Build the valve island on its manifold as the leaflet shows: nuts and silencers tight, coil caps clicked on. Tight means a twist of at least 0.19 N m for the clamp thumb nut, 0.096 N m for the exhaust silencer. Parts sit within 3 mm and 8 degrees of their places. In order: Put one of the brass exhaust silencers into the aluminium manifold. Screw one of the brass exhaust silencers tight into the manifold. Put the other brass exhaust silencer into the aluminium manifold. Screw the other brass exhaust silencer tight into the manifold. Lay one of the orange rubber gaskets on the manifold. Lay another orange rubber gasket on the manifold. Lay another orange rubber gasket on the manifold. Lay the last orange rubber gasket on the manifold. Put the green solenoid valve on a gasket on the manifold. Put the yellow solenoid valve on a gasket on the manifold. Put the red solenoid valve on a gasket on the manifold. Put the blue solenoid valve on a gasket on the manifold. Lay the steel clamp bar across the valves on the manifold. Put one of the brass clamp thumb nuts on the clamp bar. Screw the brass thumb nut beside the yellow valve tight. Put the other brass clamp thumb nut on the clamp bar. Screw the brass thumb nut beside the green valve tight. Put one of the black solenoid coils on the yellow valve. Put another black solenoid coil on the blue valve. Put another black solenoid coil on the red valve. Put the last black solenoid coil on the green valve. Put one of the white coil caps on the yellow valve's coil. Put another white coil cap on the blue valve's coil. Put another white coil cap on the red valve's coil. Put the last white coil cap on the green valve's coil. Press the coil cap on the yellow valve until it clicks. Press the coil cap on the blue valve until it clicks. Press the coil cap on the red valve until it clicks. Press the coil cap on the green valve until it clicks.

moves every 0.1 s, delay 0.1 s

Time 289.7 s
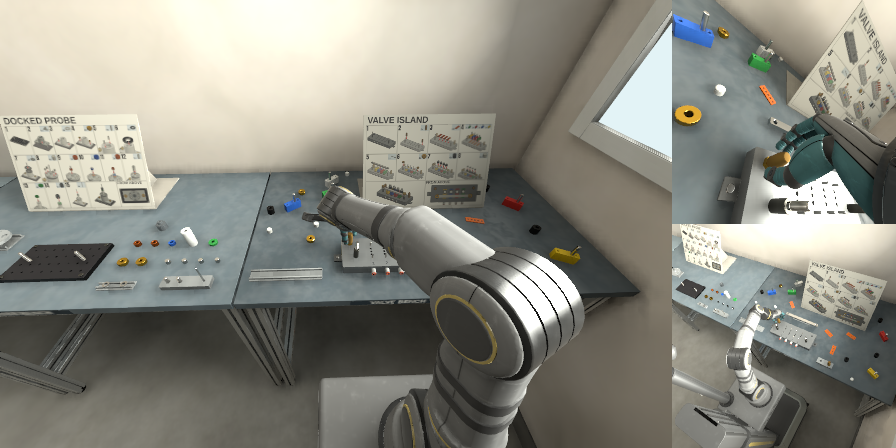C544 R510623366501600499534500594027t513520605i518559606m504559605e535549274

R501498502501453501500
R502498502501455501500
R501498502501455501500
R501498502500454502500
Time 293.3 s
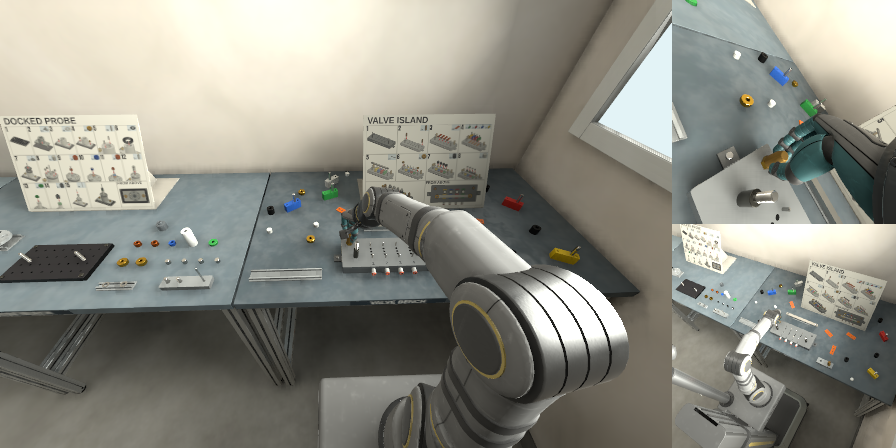C544 R510623366500600500469500595010t511527604i518550606m503548605e537548271

R498500501500549500500
R499499502501557500500
R499499502501565499500
R499499503502570498500
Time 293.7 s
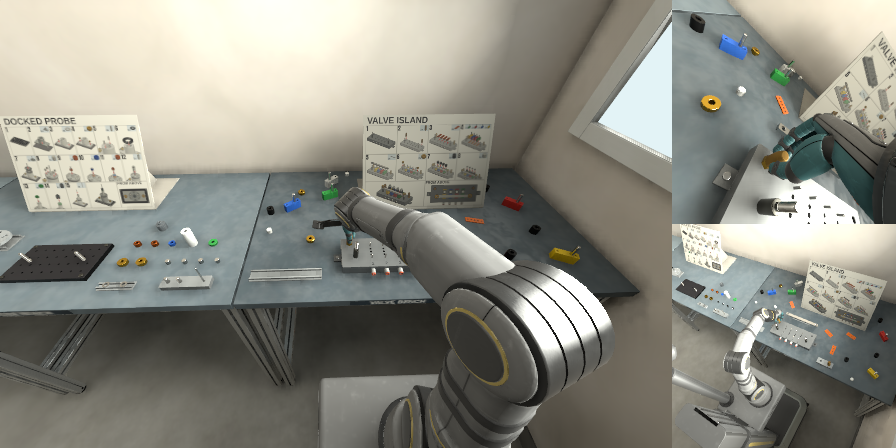C544 R510623366500600499524501597010t511528605i518551606m503549605e535549273

R499499503501572498500
R500499502501572499500
R500499502501572499500t507514496
R500499502500572499500
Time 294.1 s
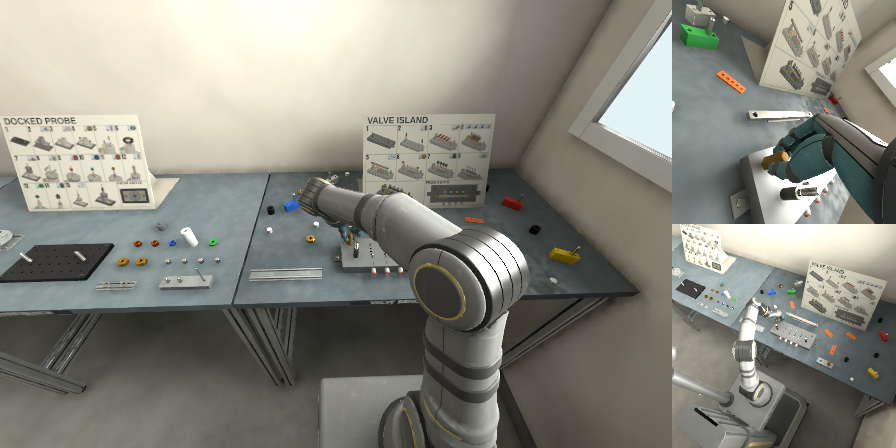C544 R511623366500600500587500549010t511527605i518550606m503549605e532554289

R500500502500562498500
R501500501500540499500
R501500500500519499500t502512496m500495498
Rt499510496m500494497
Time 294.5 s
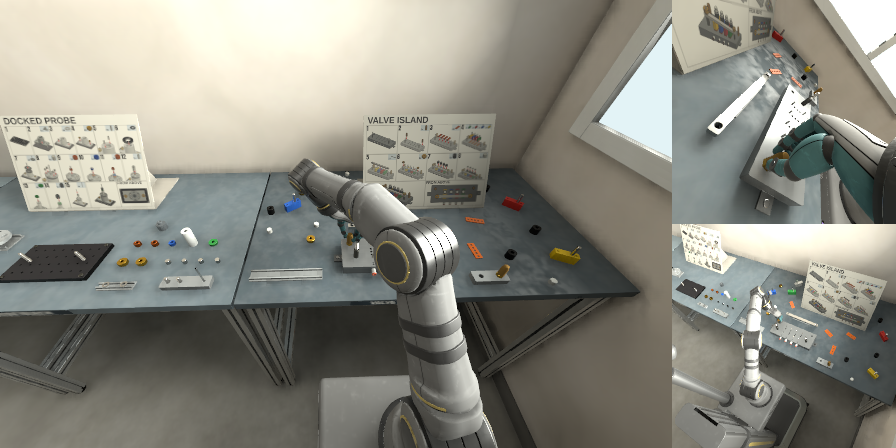C544 R511623366501600500598499480008t517530605i518549606m503550606e526565303

Rt497506498i500494498m500495498
hold
Rt497506498i500495498m501496498
Rt499503499i499498499m500499499
Rt501500500i499501500m500501500
Rt500499500i500501500m500501500
Rt500498500i500502500m500502500
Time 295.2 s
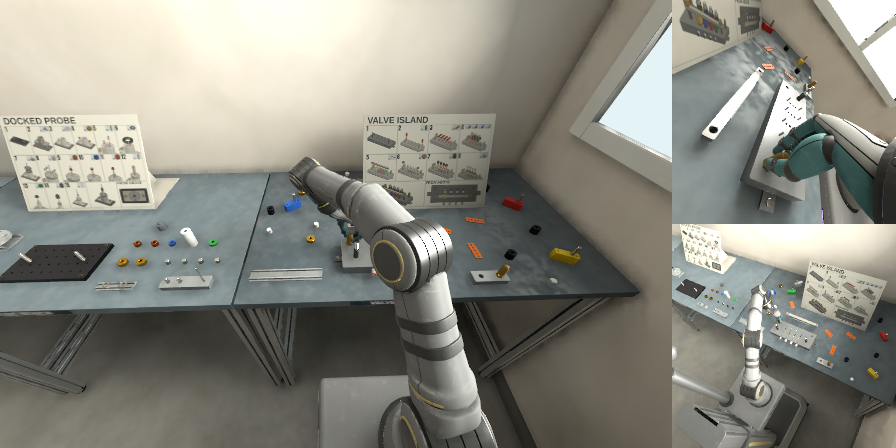C544 R511623366501600500597499475010t518528605i518550606m503551605e526566304

Rt500497500i500502500m500502500
Rt499495500i500506500m500505500
Rt497493500i500510499m500507500
Ri500508499
Rt497496500i500504500m501503500
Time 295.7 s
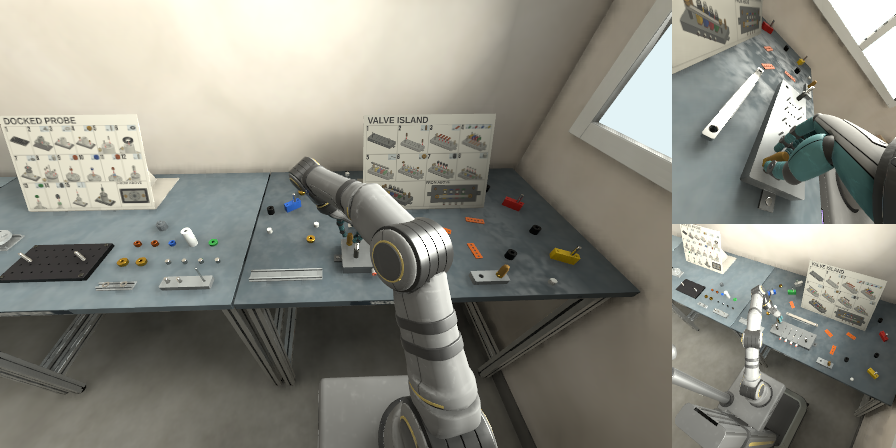C544 R511623366501600500597499475020t517523605i518556606m503556605e526566304

Rt498498500
Rt498499500i500499500
R500500500500497500500
R500500501500479500500e508489490
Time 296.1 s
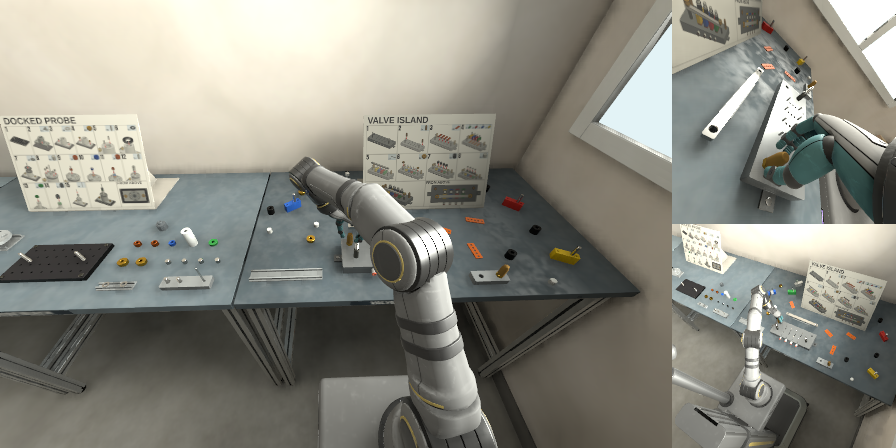C544 R511623366501600500597499475027t513520605i518560606m504559605e526566304

R500499501500457500500
R501499501500439500500
R500498499500431500500
R500499499500428500500
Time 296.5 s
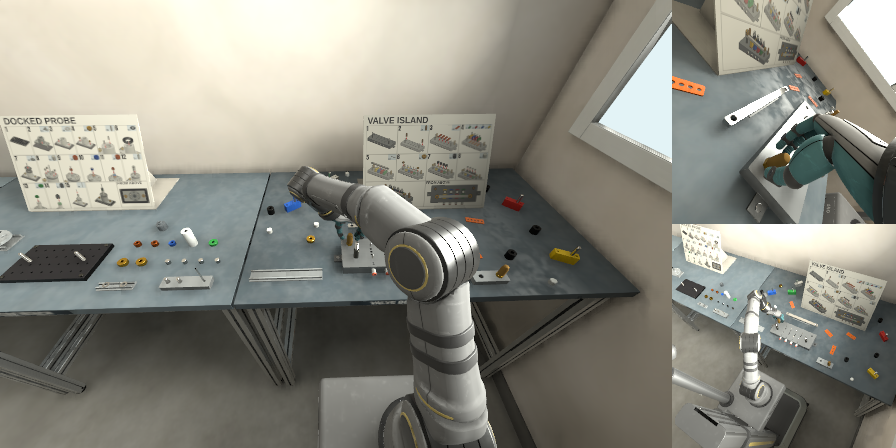C544 R511623366501600500597499523027t513520605i518559605m504559605e529560298

R500499498500428500500
R500499498500429500500
R499500498500430501500
R500499499500437501500
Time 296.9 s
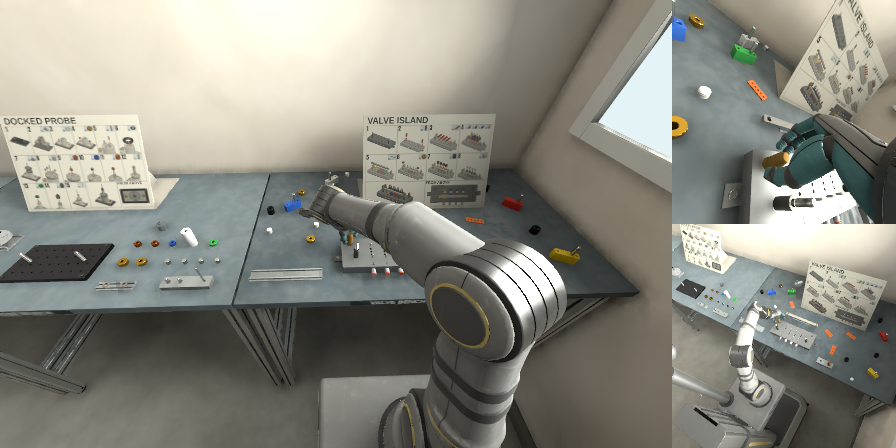C544 R510623366501600500549500587027t513520605i518559605m504559605e535550279

R501499501501445501500
R502498502501452501500
R502498503501455501500
R502498503501455501500
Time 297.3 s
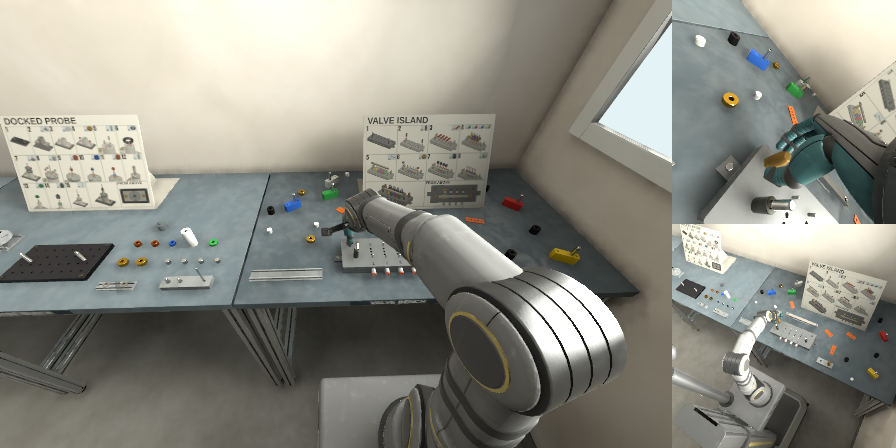C544 R509624366501600500486500599027t513520605i518559605m504559605e536548270

R501499503501454502500
R500499502500449502500
R500499501500441501500
R500499501500433501500
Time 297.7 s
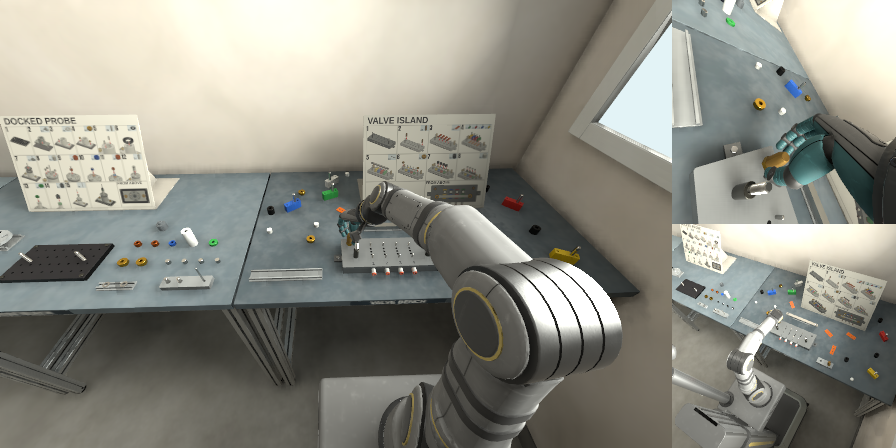C544 R509623366501600500437500577027t513520605i518559605m504559605e539549274

R501499501500429501500e529523554
R502499501500427502500
R503499500499427501500
R503500500499427501500
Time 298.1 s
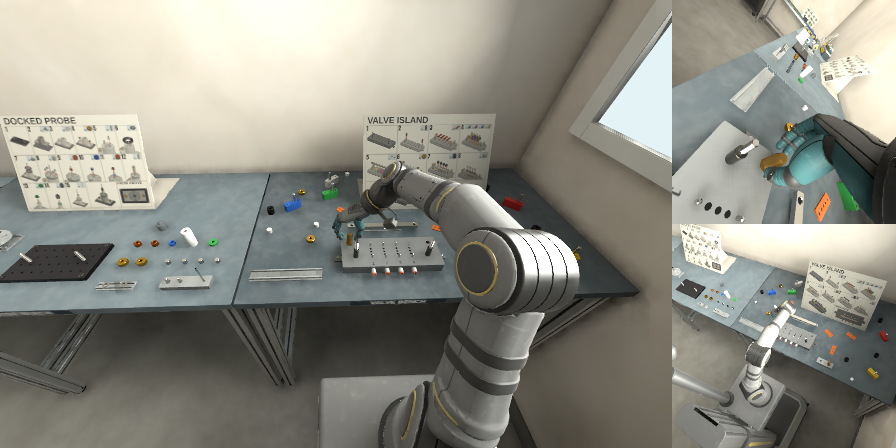C544 R508623366499600501400499507027t513520605i518559605m504559605e547555289

R502501500499428500500
R502502500499441500500
R502501500499463499500
hold
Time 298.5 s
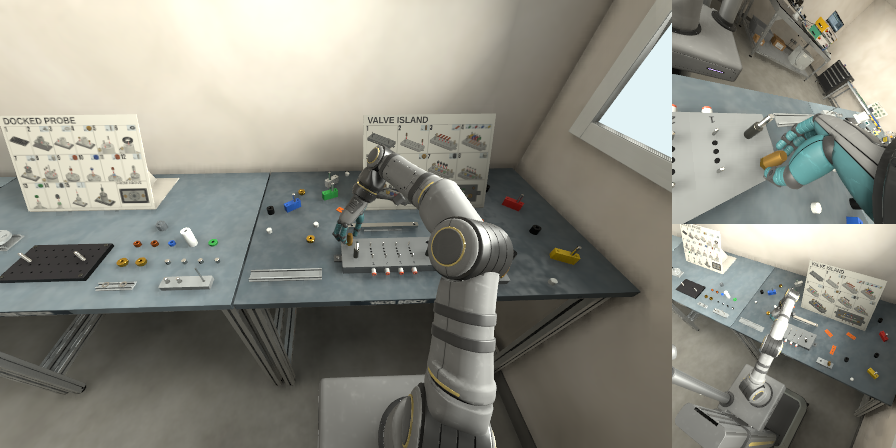C544 R509623365498600500424498436027t513520605i518559605m504559605e548569308

hold
R500500500500499500500t500506500i500495500m500495500
R500500500
Rt500506500i500495500m500495500
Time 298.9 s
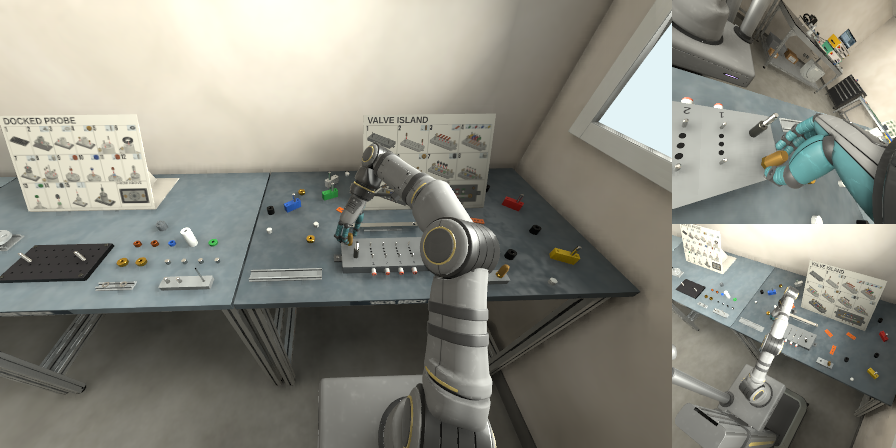C544 R509623365499600499429499429023t513522605i518557605m504557605e547572311

Rt500505500i500495500m500495500
Rt500505500i500495500m500495500
Rt500500499i500495500m500495500
Ri500499500m500495500
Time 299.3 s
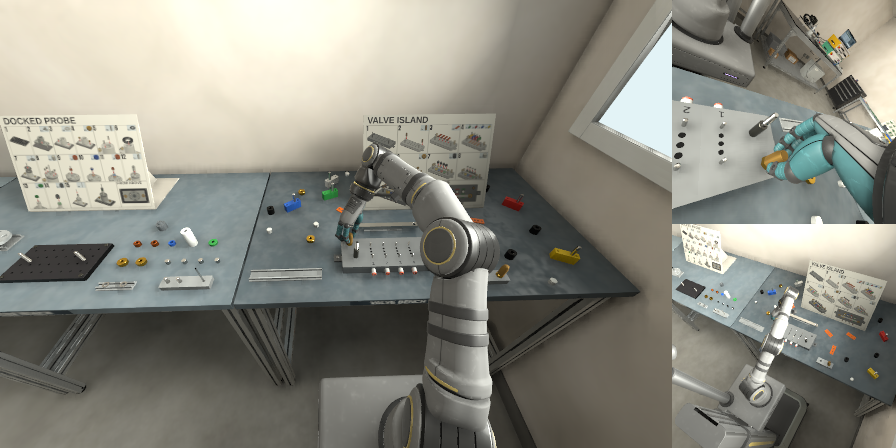C544 R509623365499600499429499429013t513526605i518552606m504550606e547572311

Rm500494500
R501500500500512500500t500504499i500497499m500499499
R501499500500534500500t500508498i500494498
R501499500500556500500t500510498i499493498m500500498
R500499500500568500500t501510498i499493498m500498499
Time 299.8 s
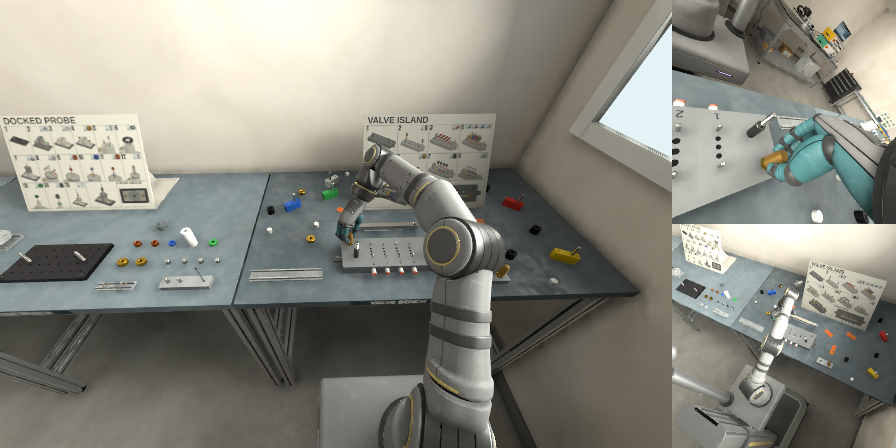C544 R509623365499600500421499439011t513526604i518551606m504548605e548569308

R500499500500572500500t502511498i499493498m500497499
R500500500500572500500t503512497i499492498
R500500500500572500500
R500500500500572500500
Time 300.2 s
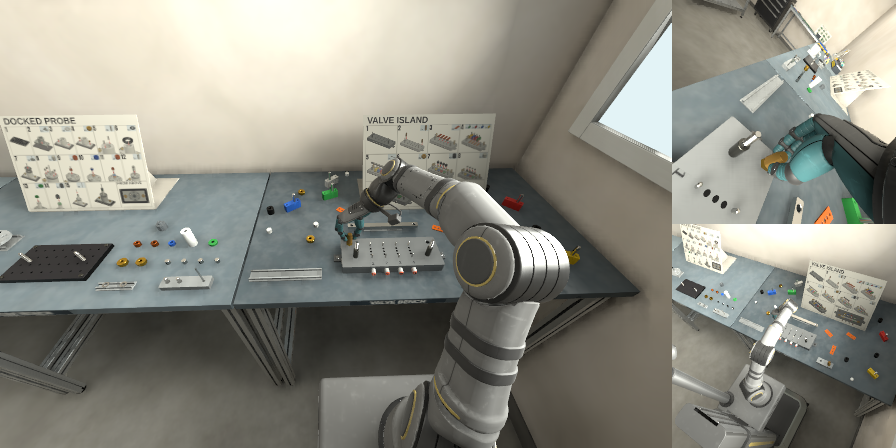C544 R509623366500600500401500514010t511526605i518550605m504548605e548556291

R500500500501568500500i500493497
R500500500501560500500
R499500500501552500500
R498500500501547500500
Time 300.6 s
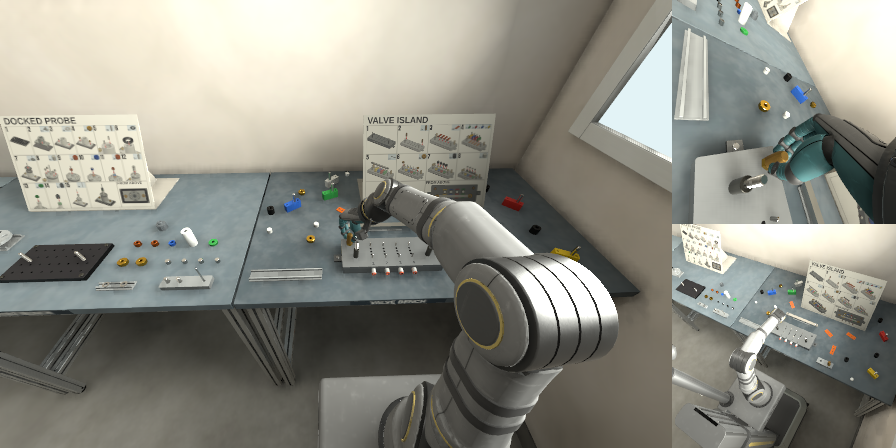C544 R510623366500600500441500581010t511527604i518550605m503548605e539549274

R498500501501545500500
R498500501501545500500t505511497
R499500501500547500500
R499500502500554500500
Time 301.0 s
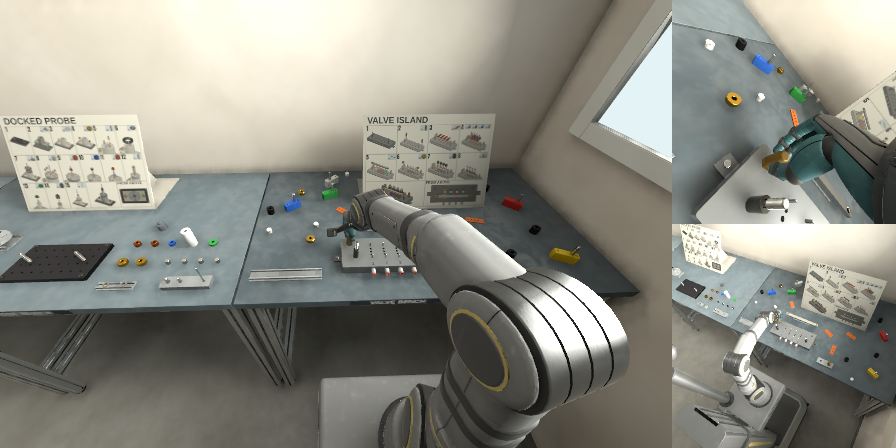C544 R510623366500600500491500600010t511527604i518550605m503549605e536548270

R499500502501561499500
R499499503501568498500
R500499503501571498500
R500500502501572498500
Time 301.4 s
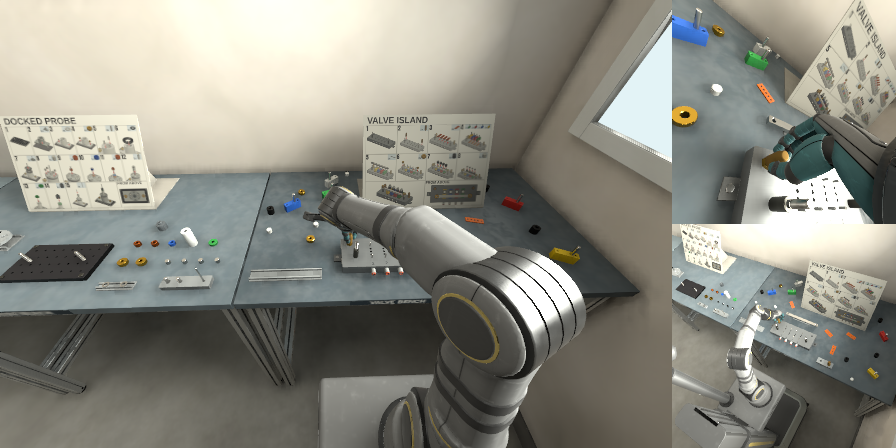C544 R510623366500600500554501584010t512527604i518551605m503549605e535550278

R500500502501572498500
R500500502500573498500
R500500502499567499500
R500500502499547499500
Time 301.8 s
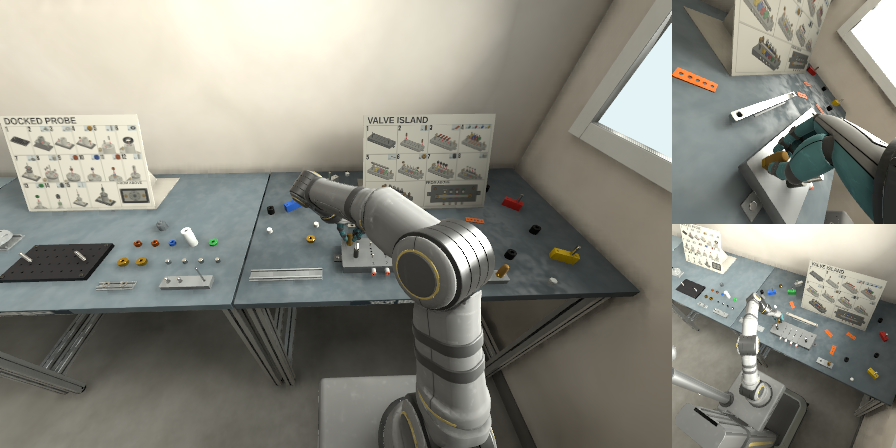C544 R511623366500600500599500516010t512527604i518550605m503549605e529559296

R500500501
Rt504510497m500495498
R500500501500502499500
hold
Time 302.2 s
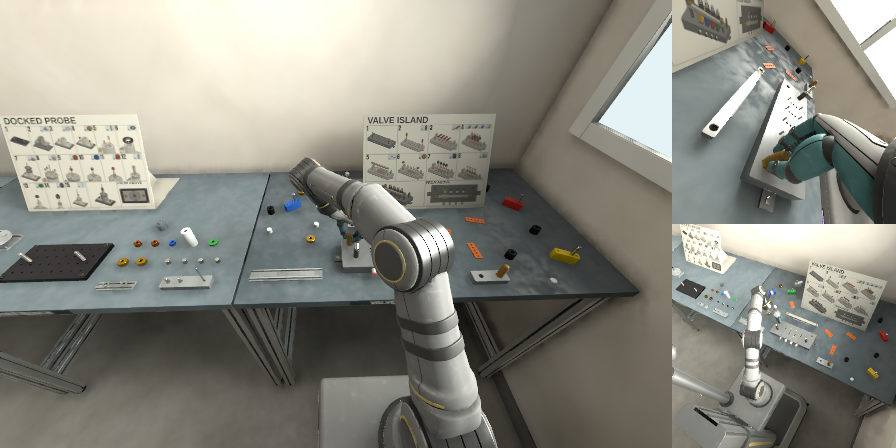C544 R511623365501600500597499475010t513528604i518550605m503550606e526565304

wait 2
Rt502505499i499496499m500498499
Rt500499500i500501500m500501500
hold
Rt500498500i500502500m500502500
Rt500498500i500502500m500502500
R501500500t500496500i500503500m500503500
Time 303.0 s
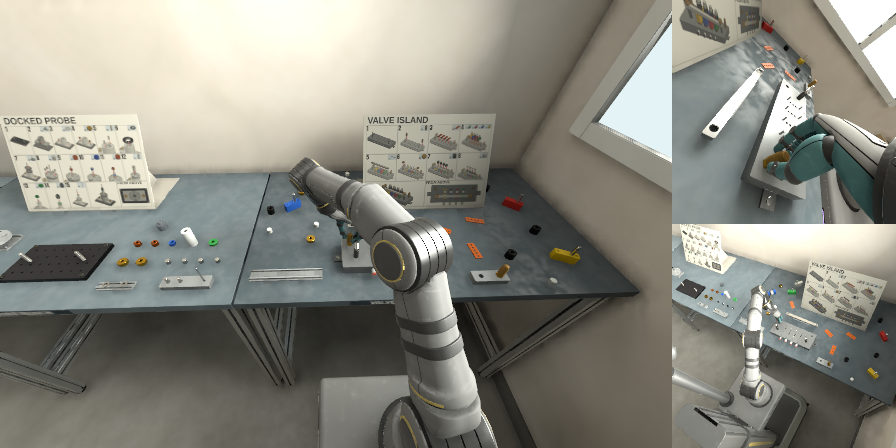C544 R511623366501600500597499475013t513526605i518552606m503551606e526566304

Rt500492500i500508500m501510499
Rt500494500i500506500
Rm501506500
hold
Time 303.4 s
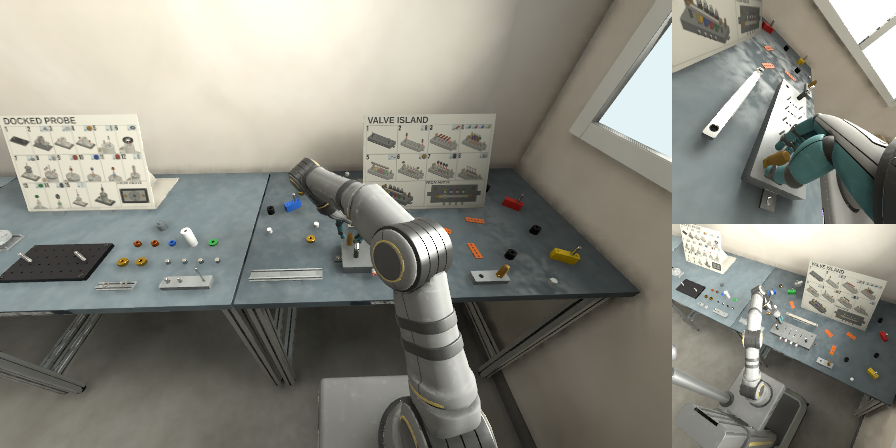C544 R511624365501600500597499475026t513520605i518559606m503559605e526566304

hold
Rm500499500
R501500500500486500500e506493494
R501502500500464500500
R500503500500443500500
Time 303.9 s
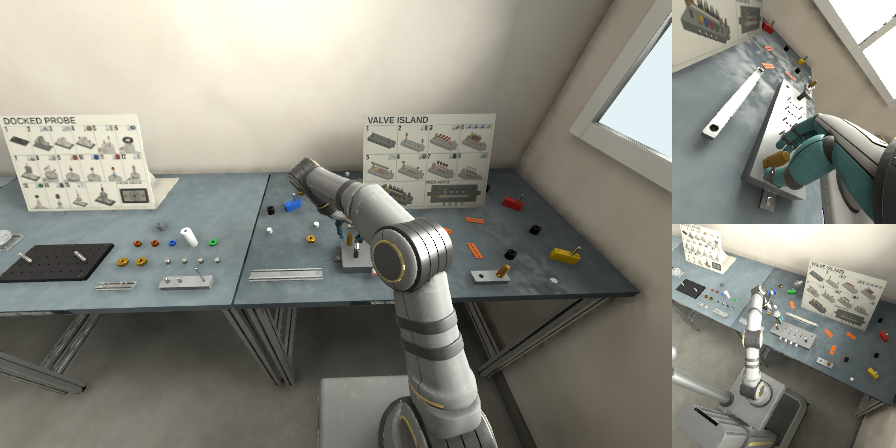C544 R511624365501600500597499477029t513519605i518560606m504560605e526565304

R500503500500433500500
R500503500500430500500
R500503500500429500500
R500503499500429500500
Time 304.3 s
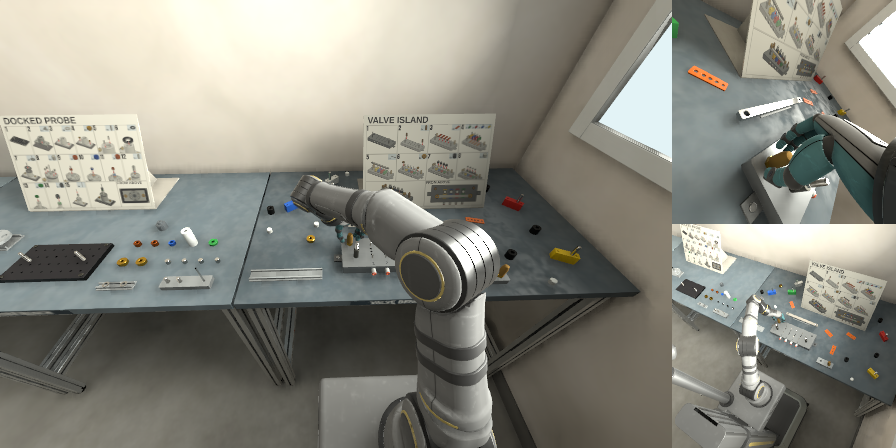C544 R511625366501600500589499545029t513519605i518560606m504560605e532555291

R500504498500429500500
R500503499500435501500
R500502500500444501500
R501501501501453501500
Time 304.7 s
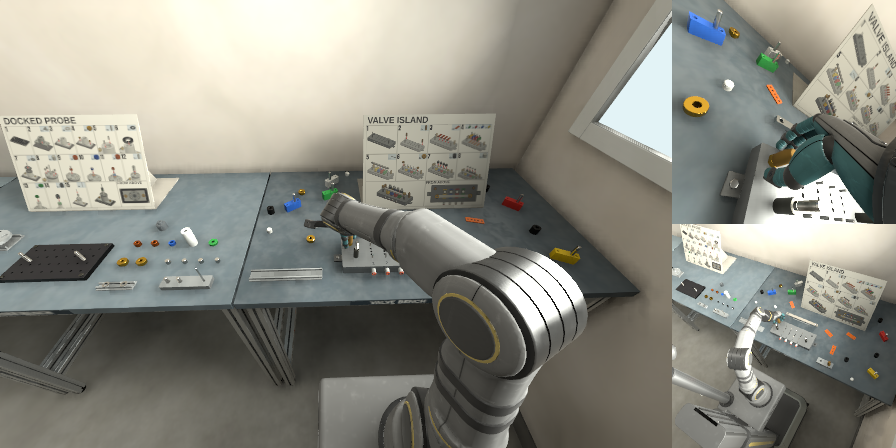C544 R510627366501600500528500596029t513519605i518560606m504560605e536549275

R501501502501457501500
R502501502501459501500
R502501502501458501500
R501501502501459501500
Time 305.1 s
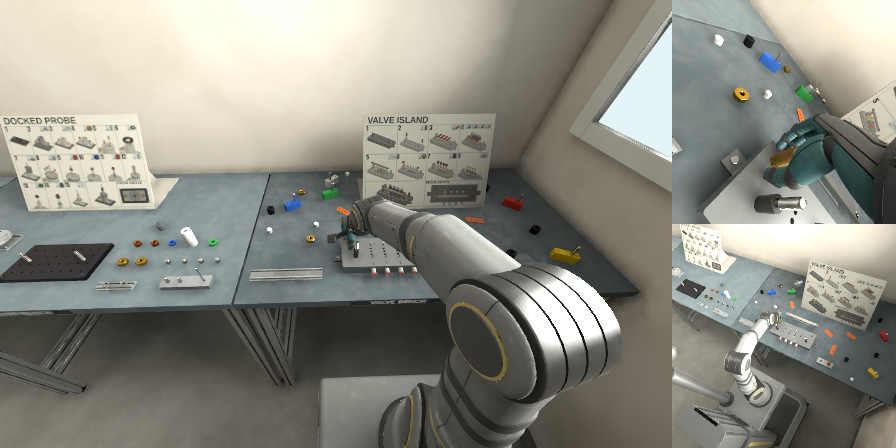C544 R509627366501600500475500597029t513519605i518560606m504560605e537549272

R500500501501468501500
hold
Ri500501500
hold
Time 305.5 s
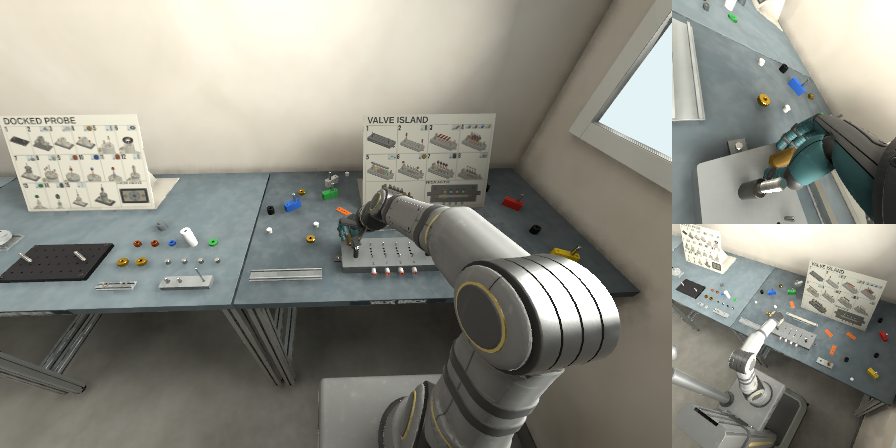C544 R509628366500600501441499581029t513519605i518560606m504560605e540549275

hold
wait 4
R502499500t500503500i500496500m500497500
Rt500506500i500494500m500495500
Rm500495500
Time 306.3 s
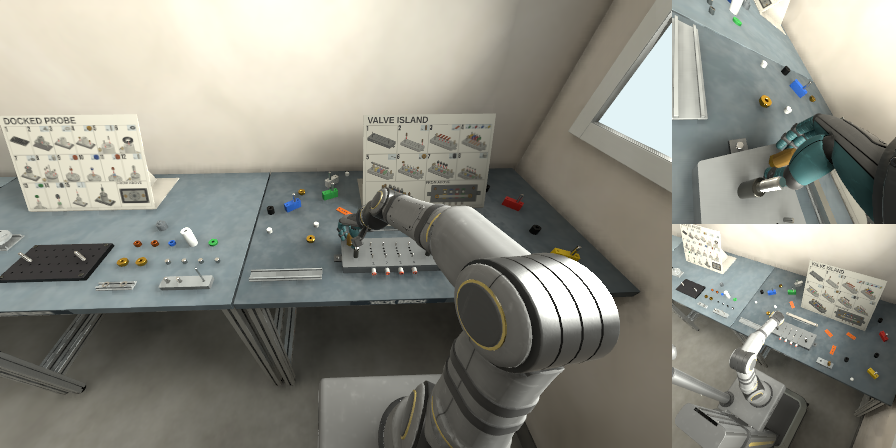C544 R509627366500600501440499580027t513520605i518559606m504559605e540549276

Rt500505500i500494500m500495500
Rt500504500i500494500m500495500
Rt500504500i500494500m500495500
Rt500505500m500494500
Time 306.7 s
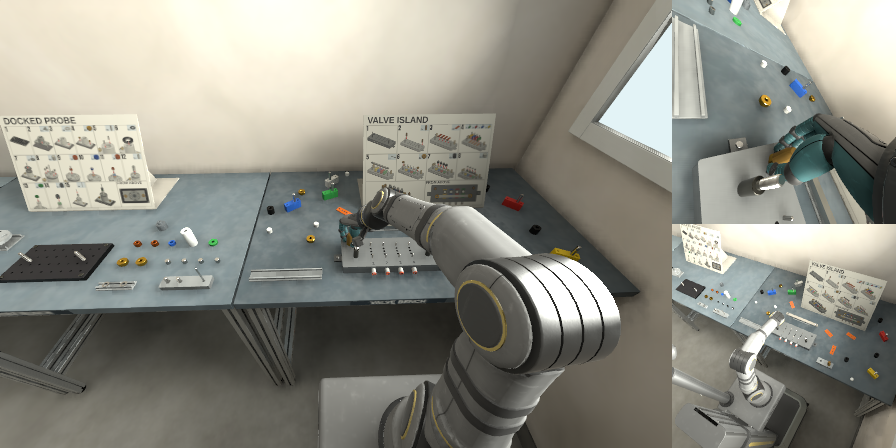C544 R509627366500600501440499580015t513525605i518552606m504553606e540549275

Rt500500499i500499500m500494500
Rt501509497i499493497m500497498
Rt502523490i498483493m500493495
Rt504535482i498475488m501489493
Rt504533484i499478490
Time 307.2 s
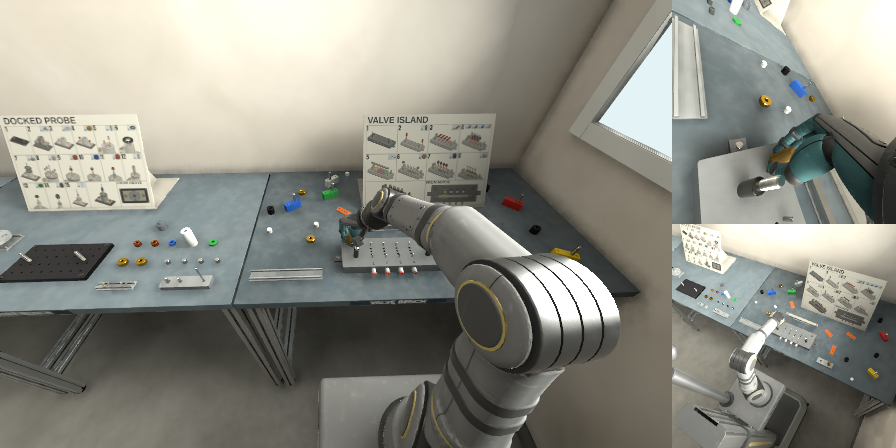C544 R509627366500600501440499580011t513527604i518550605m503550605e540549275

R501499501500502500500t504533483i499477489
R501499501500514500500t504533482i499477488m500489495
R501500501499528500500t504534481
R501500501500538500500t504535480i498477487m500488494
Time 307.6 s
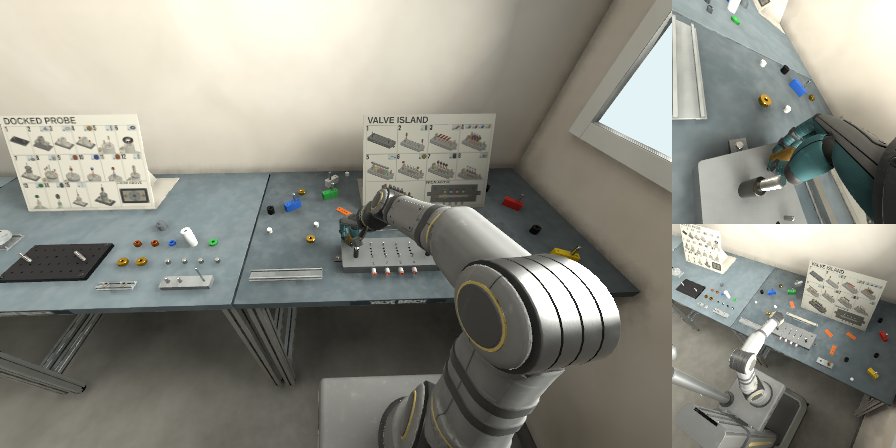C544 R509628366500600501443499582008t514528604i519548605m504550605e540549275

R501500501500541500500i498476487
R501500501500542500500
R501500501500543500500
R501500502500549500500
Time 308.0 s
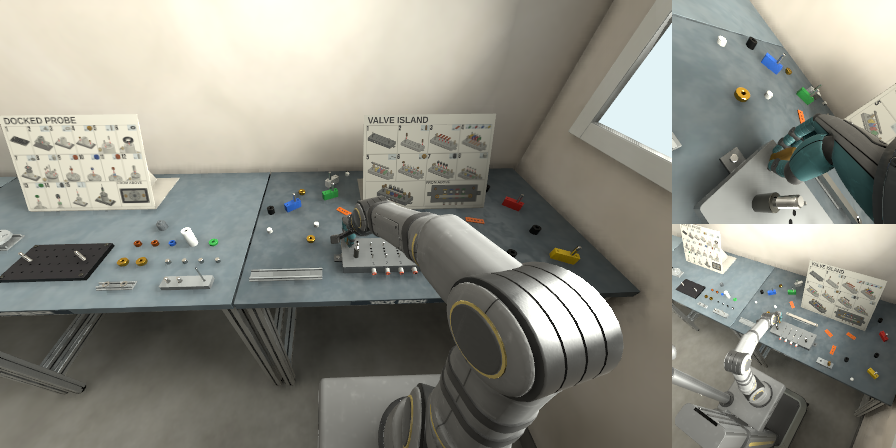C544 R510628366500600500484500599008t514529604i518549605m505550605e537549272

R501500502501554500500
R502500502501559500500
R502499502502557499500
R502499501501540499500e496509529
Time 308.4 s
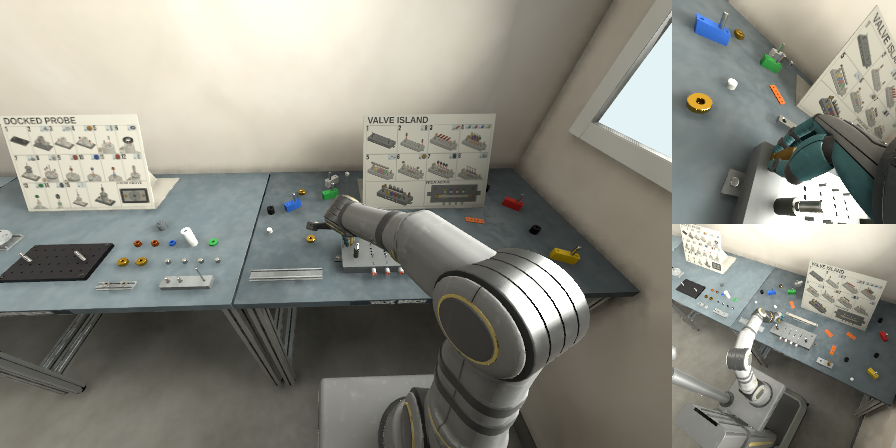C544 R510628366500600500541500591008t514529604i519548605m505550605e535550277

R502500501501521499500
R502499501500507500500
hold
hold
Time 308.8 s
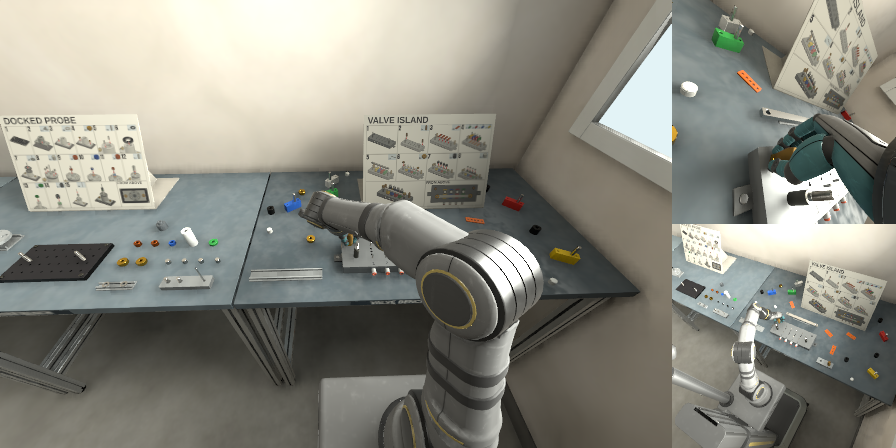C544 R511628366502600501570498571008t513529604i518548605m505550605e534552284

Rt504534481i498478488
Rt501517493i499489495m499494497
Rt500499500i501500500m500500501
Ri500501500m500501500
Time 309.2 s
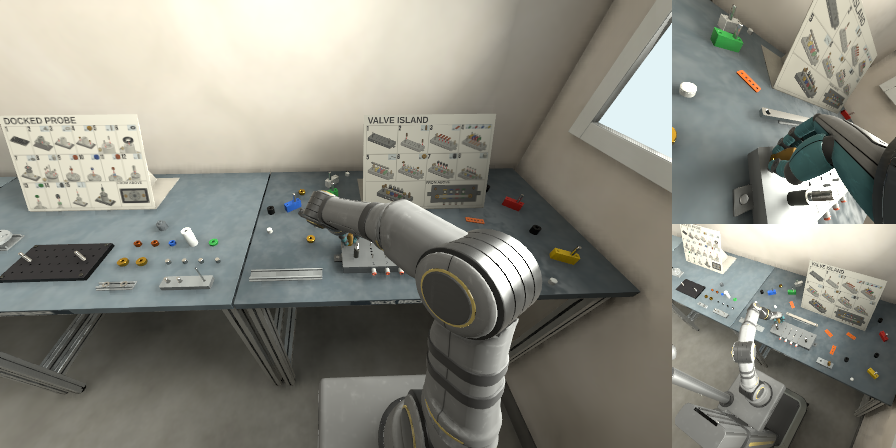C544 R511628366502600501570498571009t513528604i519548605m504550605e534552284

Rt500499500i500502500m501502500
R501500500t500500499i499502500m501503500
Rt500498500i500503500m501504500
Rt500492500i500510500m500509500
